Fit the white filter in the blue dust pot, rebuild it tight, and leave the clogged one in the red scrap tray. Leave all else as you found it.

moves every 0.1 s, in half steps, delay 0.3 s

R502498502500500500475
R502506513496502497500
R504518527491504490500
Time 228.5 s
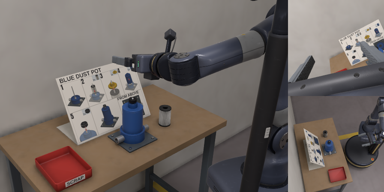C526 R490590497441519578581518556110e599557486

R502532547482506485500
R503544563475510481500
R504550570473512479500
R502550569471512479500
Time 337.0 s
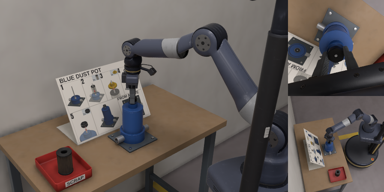C526 R490667577499600500485500401034e556583528

R504500499500608500500
R504500499500608498500
R502500498500608498500
R502500498500610500500
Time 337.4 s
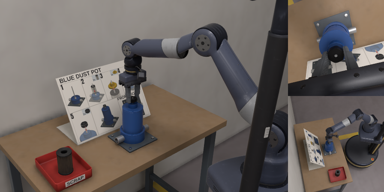C526 R490667577500600500418500443034e556584528

R502500498500608498500
R502500498500610498500
R502500498500608498500
R502500498500610498500
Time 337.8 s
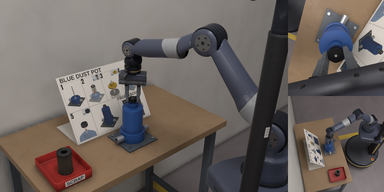C526 R491667577499600500402500521034e556584528

R502500498500610498500
R502500500500608500500
R502500500500608500500
R502500500500602500500
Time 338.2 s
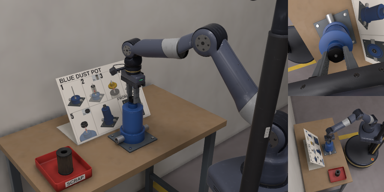C526 R491667577500600500449500586034e556584528

R502500500500564500500
R502500500500522500500
hold
hold
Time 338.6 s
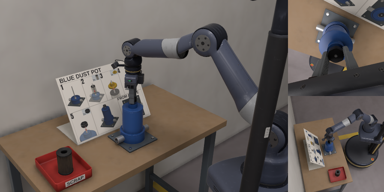C526 R491667577500600500526500597034e556584528

R502500500500500500511
hold
hold
hold
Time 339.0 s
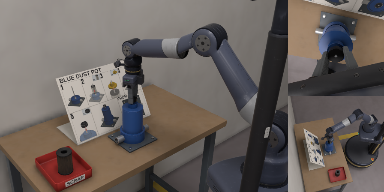C526 R491667577500600500536500593034e556584528

R502498498500492500500
R502498498500454500500
R502498498500414500500
R502498498500396502500
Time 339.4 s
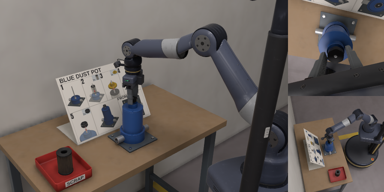C526 R491667577500600500535500594045e555584529

R502498498500392502500
R504498501500392500500
R502498500500390500500
R502498498500390500500
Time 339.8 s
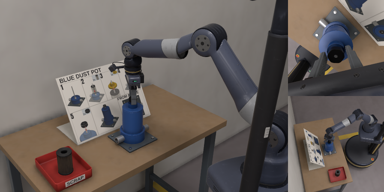C526 R491667577500600500473500596045e555584528

R502498498500392500500
R502496498500392502500
R502498500498392502500
R504498501498392500500
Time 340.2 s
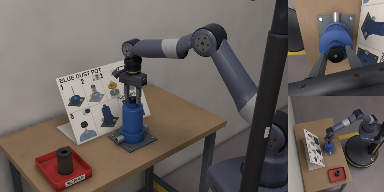C526 R491667577500600500411500546045e555584528

R502498498500392500500
R502498498500392500500
R502498498500392500500
R502498498500390500500
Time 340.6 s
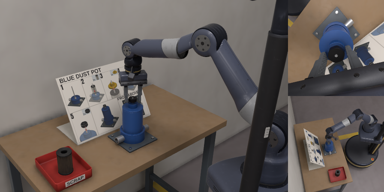C526 R491667577500600500406500467045e556584529

R502498498500392500500
R502498498500392500500
R502498500500392502500
R504498501498392502500
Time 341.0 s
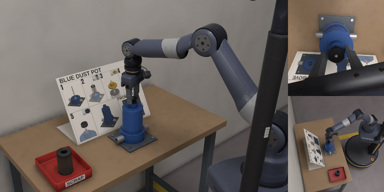C526 R491667577500600500460500408045e555584528

R504498499500392500500
R502498498500392500500
R502498498500392500500
R502498500500392500500
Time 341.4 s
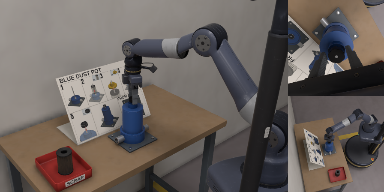C526 R491667577500600499540500408045e556584529

R502498498500392500500
R502498498500392502500
R502498498500390502500
R502496500500390500500
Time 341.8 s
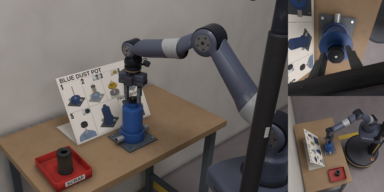C526 R491667577500600500594500466045e556584528

R502498498500398500500
R502498498500438500500
R504498499500478500500
hold
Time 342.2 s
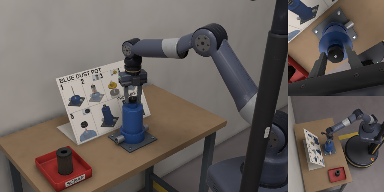C526 R491667577500600500589500545045e556584528

R502498500500500500460
R502498500500500500460
R502498498500500500460
R504498501500502500465
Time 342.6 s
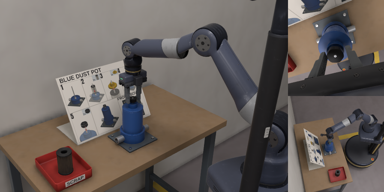C526 R491667577500600500579500561045e556584528

R504498499500508500500
R504498499500546500500
R504498499500586500500
R504498501500604500500
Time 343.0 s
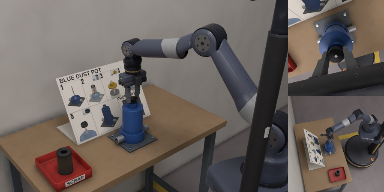C526 R490667577500600500580500560034e555584528

R504498501500610500500
R504498501502610500500
R504498501502610498500
R504498501500610498500
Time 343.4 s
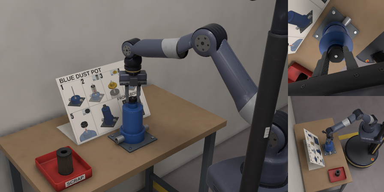C526 R491667577500600499600500502034e556584529

R504498501500610498500
R504498501500610498500
R504498501500608498500
R504498501500610498500
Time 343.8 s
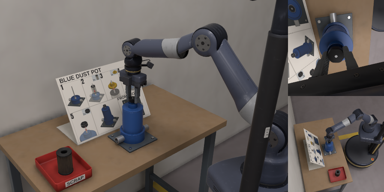C526 R491667577499600500569500428034e556584528

R504498501500608498500
R504498501500610498500
R504498501500610498500
R504498501500610498500
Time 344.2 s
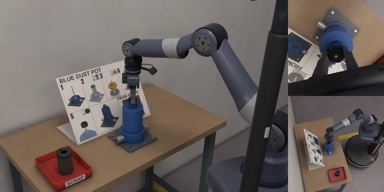C526 R491667577499600500496500400034e556583528

R504498501500610498500
R504498501500610498500
R504498501500610498500
R504498501502610498500
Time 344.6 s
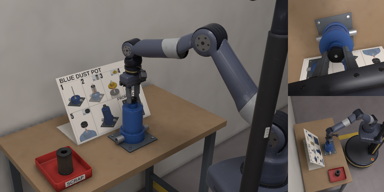C526 R491667577500600500424500435034e556584528

R504498501502608498500
R504498501500610498500
R504498501500610498500
R506498501500610498500
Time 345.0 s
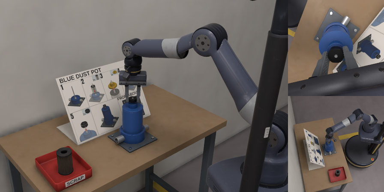C526 R491667577499600500401500511034e556584528

R506498501500608498500
R506498501500608498500
R506498501500610498500
R506498501500608498500
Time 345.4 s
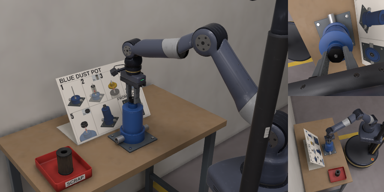C526 R490667577499600500440500580034e556583528

R506498501500602498500
R506498501498564498500
R506498501498524498500
hold
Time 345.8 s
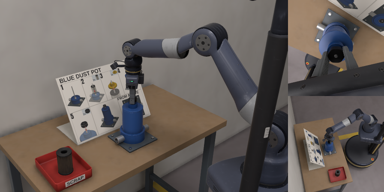C526 R490667577499600500516500599034e556583528

hold
R502498498500500500500
hold
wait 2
R504498501500500500511
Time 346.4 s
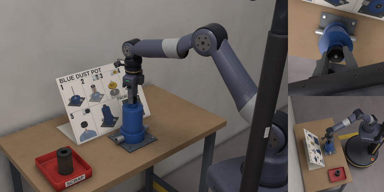C526 R490667577499600500535500594034e556583528

hold
R502498498
hold
R502498498500496500500
R504498499500464498500
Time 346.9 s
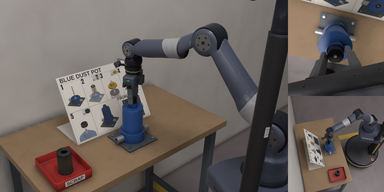C526 R491667577499600500535500594045e556583528

R504498501500422498500
R502500500498398500500
R504498501498392502500
R504498499500390502500
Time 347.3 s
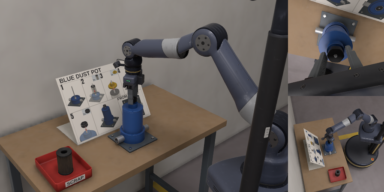C526 R491667577500600500525500597045e556584528

R502498498500392500500
R500498498500392500500
R502498498500392500500
R504496499500392500500
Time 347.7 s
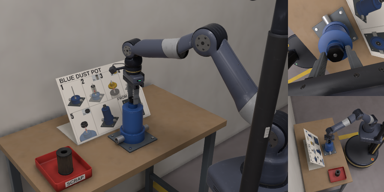C526 R491667577500600500448500585045e556584528

R502498498498392500500
R502498500498392500500
R502498500500392502500
R502498498500394502500
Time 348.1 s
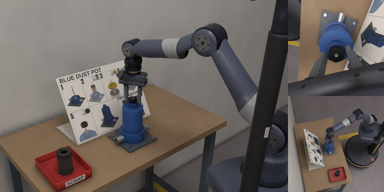C526 R491667577500600500402500521045e556584528

R502498498500392500500
R502500498500392500500
R502498498500392500500
R502498498500390500500
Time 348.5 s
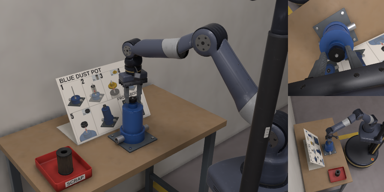C526 R491667577500600500418500443045e556584528

R502498500500392500500
R502498500500392500500
R502498498498390500500
R502498498498392500500
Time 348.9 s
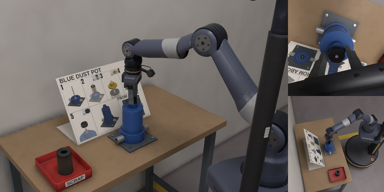C526 R491667577500600500486500401045e556584528

R502498498500392502500
R504498499500392502500
R504498499500392500500
R502498500500392500500
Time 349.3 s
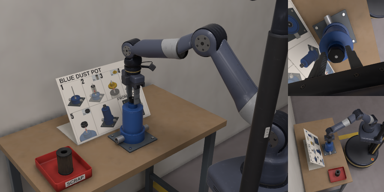C526 R491667577500600500562499422045e555584529

R500498500500392500500
R502498498500392502500
R502498498500396502500
R504498499500428500500
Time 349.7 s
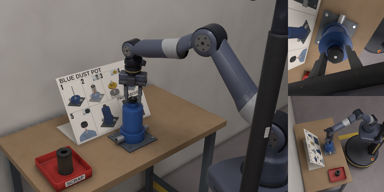C526 R491667577500600500600500492045e556584529

R502498498500472500500
hold
R502498500500500500460
R502498500500500500460
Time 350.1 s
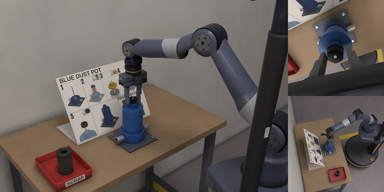C526 R491667577500600500581500558045e556584529

R502498498500500500460
R504498499500500500464
R504498501500504500500
R504498501500538500500
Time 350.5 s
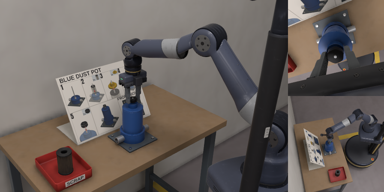C526 R491667577500600500580500561036e555584529

R504498501502580500500
R504498501502602500500
R504498501500610500500
R504498501500608498500
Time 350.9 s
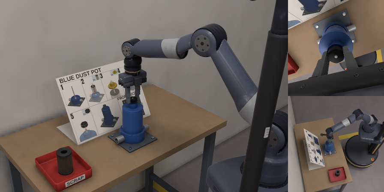C526 R490667577500600499586500551034e555584529

R504498501502608498500
R504498501502610498500
R504498501500610498500
R504498501500608498500
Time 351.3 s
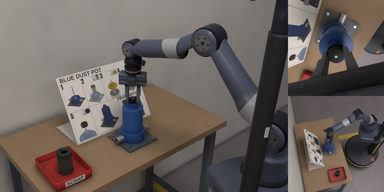C526 R491667577500600499597500475034e556584529

R504498501500608498500
R504498501500608498500
R504498501500610498500
R504498501500608498500
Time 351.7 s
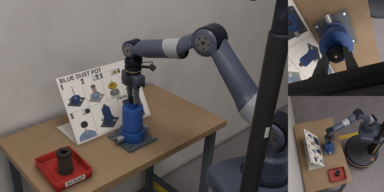C526 R491667577499600500548500412034e556584528

R504498501500608498500
R504498501500608498500
R504498501500608498500
R504498501500608498500
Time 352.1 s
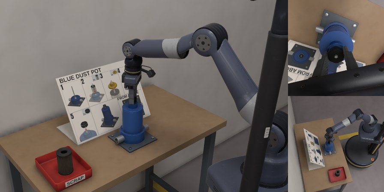C526 R491667577499600500468500405034e556583528

R504498503498610498500
R504498503500610498500
R504498503500608498500
R504498503500606498500
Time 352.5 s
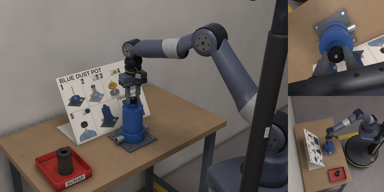C526 R491667577499600500409500458034e556583528

R506498503500608498500
R506498503500610498500
R506498503500608498500
R506498501500608498500
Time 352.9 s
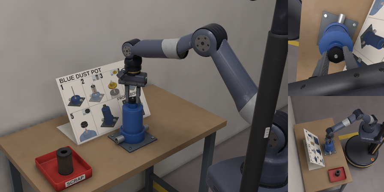C526 R490667577499600500407500537034e556584529

R506498501500608498500
R506498501500610498500
R506498501500606498500
R506498501500570498500
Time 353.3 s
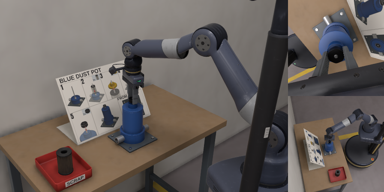C526 R490667577499600500464500593034e556584528

R506498501498528498500
hold
hold
R502498498500500500500
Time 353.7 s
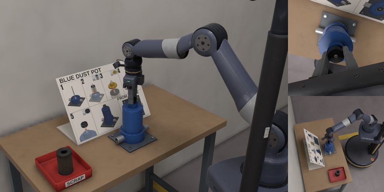C526 R490667577499600500533500594034e556583528

hold
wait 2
R502498500500498500511
hold
R502498498500500500500
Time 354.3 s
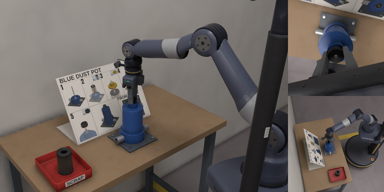C526 R490667577499600500536500593034e556584528

hold
R504498499500490500500
R504498499500450498500
R504498501500410500500
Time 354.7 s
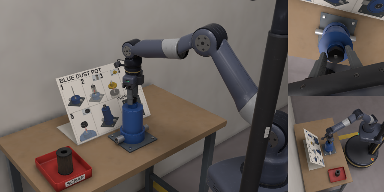C526 R490667577499600500536500593045e556584528

R504498501498394500500
R504498499500392500500
R502498498500392500500
R502498498500392500500
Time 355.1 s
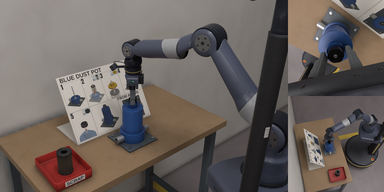C526 R491667577500600500491500600045e555584528

R502498500498390500500
R502498498498392502500
R502498498500392502500
R502498498500394500500
